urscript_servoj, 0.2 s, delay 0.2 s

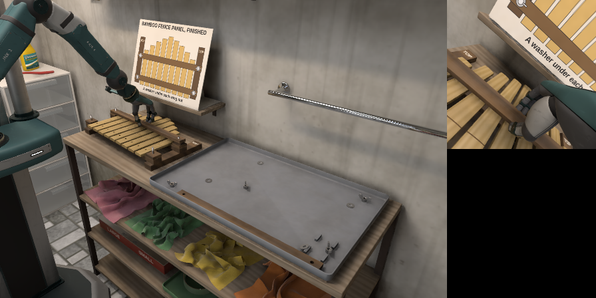R joints -89 37 108 -1 3, 49 580 75, -4 -1 -100, 6 100 -2, 25, tips 15 25 124, 20 64 126, 5 65 125. Torso joints 618. Base. Camera 1181 -245 650, -57 68 -46, 76 65 0
servoj([-1.5596, 0.6384, 1.8861, -0.0140, 0.0599])
rq_move(190)
set_thumb([0.015, 0.025, 0.124])
set_index([0.020, 0.064, 0.126])
set_middle([0.005, 0.065, 0.125])
set_torso([0.618])
set_base([0.000, 0.000, 0.0000])

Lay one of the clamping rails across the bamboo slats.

servoj([-1.5596, 0.6491, 1.8844, -0.0226, 0.0599])
rq_move(226)
set_thumb([0.015, 0.027, 0.123])
set_index([0.020, 0.063, 0.125])
